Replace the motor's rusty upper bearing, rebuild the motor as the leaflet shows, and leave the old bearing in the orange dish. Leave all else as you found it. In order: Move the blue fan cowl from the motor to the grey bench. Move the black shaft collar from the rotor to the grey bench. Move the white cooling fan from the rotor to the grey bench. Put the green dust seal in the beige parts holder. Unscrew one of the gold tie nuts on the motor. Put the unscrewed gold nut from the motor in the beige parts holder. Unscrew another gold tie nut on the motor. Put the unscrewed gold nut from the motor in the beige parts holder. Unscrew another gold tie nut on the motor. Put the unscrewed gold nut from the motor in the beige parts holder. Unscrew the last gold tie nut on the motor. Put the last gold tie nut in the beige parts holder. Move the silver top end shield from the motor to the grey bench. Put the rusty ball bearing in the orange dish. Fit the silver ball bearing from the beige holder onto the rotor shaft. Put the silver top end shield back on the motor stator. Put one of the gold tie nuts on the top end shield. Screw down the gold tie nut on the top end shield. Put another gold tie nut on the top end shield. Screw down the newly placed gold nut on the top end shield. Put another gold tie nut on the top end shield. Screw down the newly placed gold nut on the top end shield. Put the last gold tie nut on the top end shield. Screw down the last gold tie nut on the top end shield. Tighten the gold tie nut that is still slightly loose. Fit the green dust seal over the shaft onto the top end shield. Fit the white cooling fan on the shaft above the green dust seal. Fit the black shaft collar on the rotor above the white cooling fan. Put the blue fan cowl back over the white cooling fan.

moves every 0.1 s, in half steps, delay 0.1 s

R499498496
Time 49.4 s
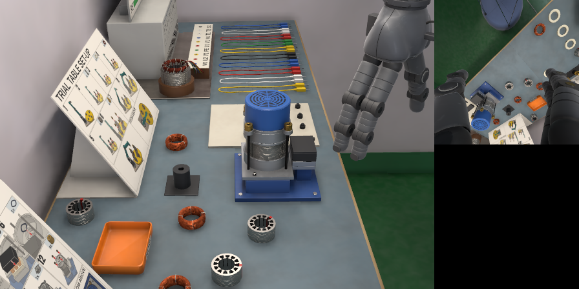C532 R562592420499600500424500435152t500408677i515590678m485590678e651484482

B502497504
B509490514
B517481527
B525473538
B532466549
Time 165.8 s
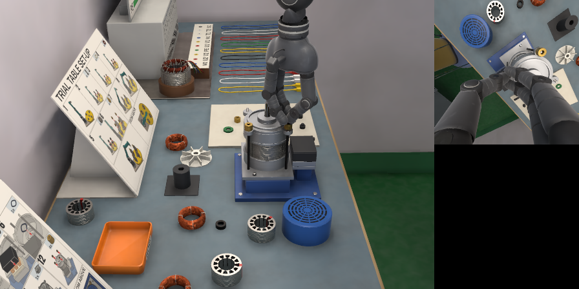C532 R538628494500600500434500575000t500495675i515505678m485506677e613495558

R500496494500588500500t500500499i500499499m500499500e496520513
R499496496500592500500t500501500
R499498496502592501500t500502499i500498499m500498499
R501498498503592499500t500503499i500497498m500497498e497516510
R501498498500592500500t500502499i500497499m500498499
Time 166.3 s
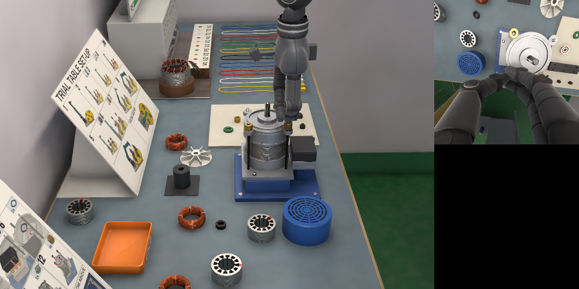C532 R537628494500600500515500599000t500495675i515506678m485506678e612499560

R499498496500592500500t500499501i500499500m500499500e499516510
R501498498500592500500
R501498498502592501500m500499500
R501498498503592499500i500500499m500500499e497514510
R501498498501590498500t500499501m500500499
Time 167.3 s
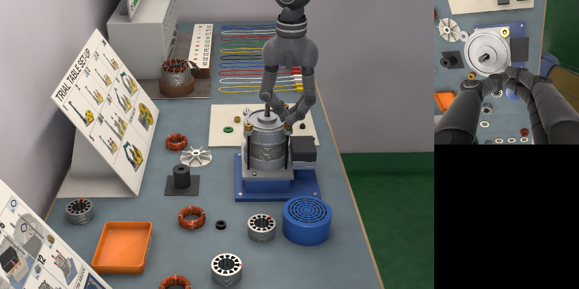C532 R537628494500600500593500464000t500493676i515506678m485507678e611506565

R503498499500590500500
R503498497500590500500e504500501
R503498499501588498500
R503496497503590499500t500501500e501506504
R503498497502592501500
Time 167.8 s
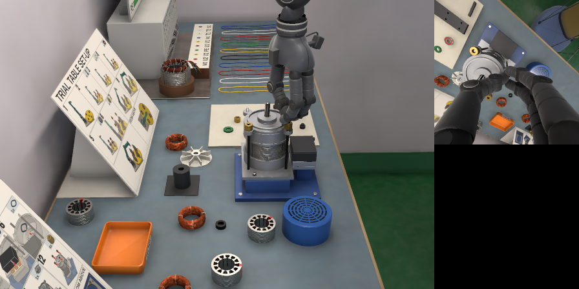C532 R537628494500600500533500406000t500493676i515506678m485507678e611507566

R501498498500592500500e503514509
R503498499500592500500t500499500
R503496497502592501500
R503498497500590500500e499514508
R501498496500592500500t500501500i500499499
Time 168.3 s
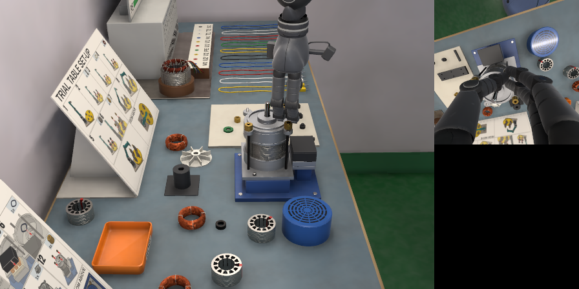C532 R538628494500600500447500415000t500493676i515506678m485507678e611510567

R502498494500592500500e499514508
R504498495500592500500
R501496496500592500500e500514506
R501498496500592500500
R502498494500592500500e498514506
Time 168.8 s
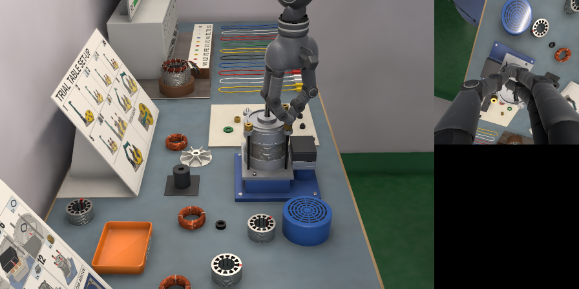C532 R538628494500600500401500487000t500494676i515506678m485507678e611513569

R502500494501588498500
R501504496501556498500
R501512498
R501512498501492503500
R503510497501474503500t500502499i500495499m500497499e501504503
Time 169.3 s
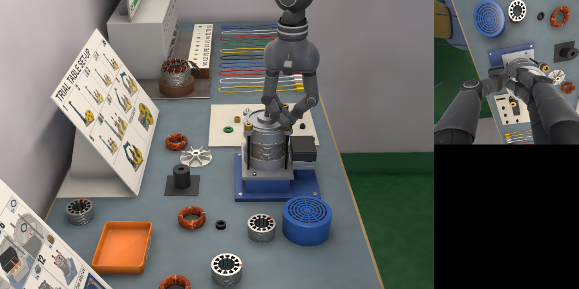C532 R538629494500600500404500527000t500494676i515506678m485507678e609515570

R503510499500446500500t500505498i500493498m500495498e502500501
R500510500500420500500t500505498i500492497m500494497e502500501
R500508500500408500500e502500501
R500508500500404500500e502500501
R498508499500404500500e503498499
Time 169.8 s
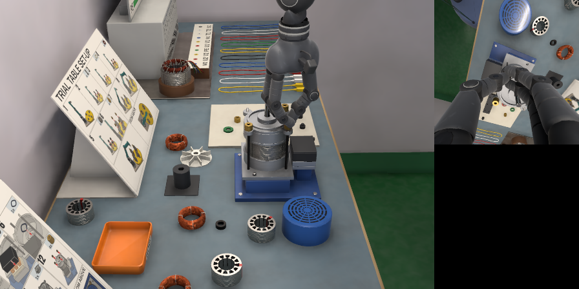C532 R538630494500600500410500457000t500494675i515505678m485507678e610513568

R498508499500404500500m500494498e501498498
R498508499499404502500e503498499
R498508499499406502500e504498501
R499508497500404500500t500503499i500497498m500497498e500498500
R497508497500404500500e500498500
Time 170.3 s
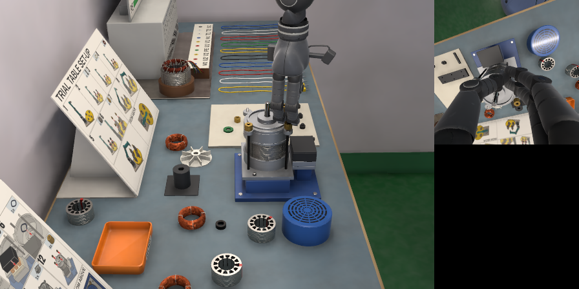C532 R538630494500600500477500403000t500495675i515505678m485506677e610510567

R497508497498404499500t500505499i500493498m500495498e502498501
R499508496498404499500i500495498e501498498
R499508496499406502500e501508504
R500508494499408502500i500493497e499516510
R500508494498408499500m500495498e498510506
